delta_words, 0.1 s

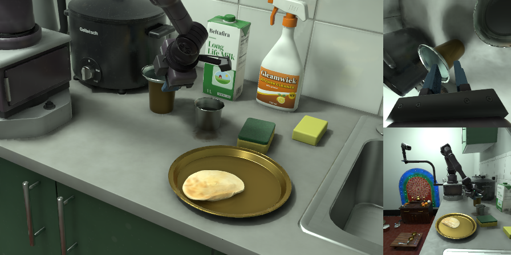R -21 454 1029, -23 75 61, 27 66 -70, 28. Camera 552, 3 49 87, 100 -6 0

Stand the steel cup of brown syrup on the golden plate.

R right 0
